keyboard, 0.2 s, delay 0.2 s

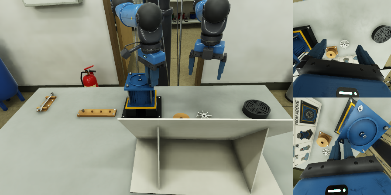R 0 355 535, 0 100 0, -57 0 82, 15. L 202 356 573, 0 100 0, 92 0 -38, 94. Camera 525, -4 63 78, 100 6 0

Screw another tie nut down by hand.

R> f1 s1 x3
